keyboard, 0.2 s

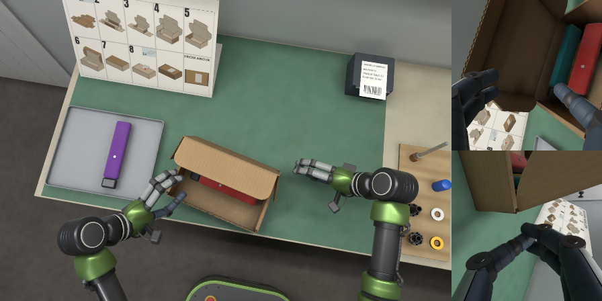R 201 887 187, -85 37 36, -34 -93 15, 0, tips 0 0 143, 12 2 146, -12 4 145. L -108 820 126, 73 22 64, 8 91 -40, 66, tips 0 42 145, 12 -41 147, -12 -41 147. Base. Camera 1760, 1 97 26, 100 -1 0

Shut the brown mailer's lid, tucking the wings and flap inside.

R> a3 r17 s16 e3 l1 L> a23 r9 w13 i6 e4 j3
